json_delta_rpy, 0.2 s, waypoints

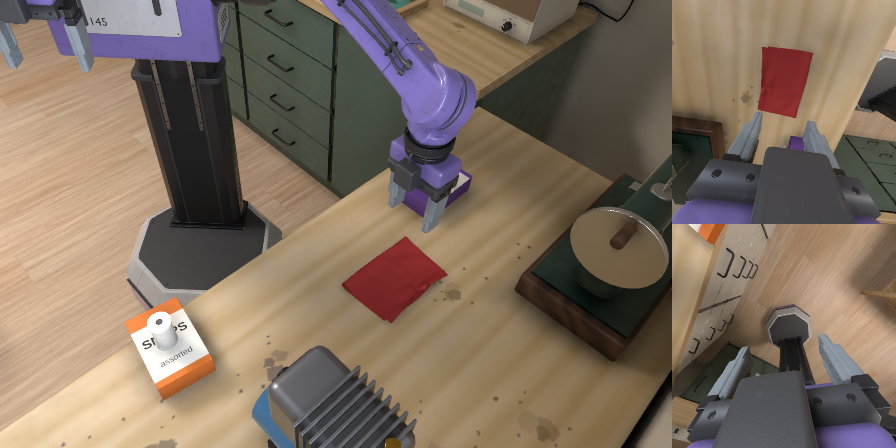R 418 -12 322, 0 0 -100, 0 -100 0, 94. L 539 537 157, 1 0 -100, -73 -69 -1, 60. Camera 1099 400 763, -66 2 -75, -2 100 4

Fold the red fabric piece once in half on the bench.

{"right": {"position": {"x": 0.5, "y": 0.2, "z": -0.2}}, "left": {"position": {"x": -2.4, "y": -1.7, "z": 3.4}, "rotation": {"roll": -0.1, "pitch": 0.5, "yaw": -0.1}}}
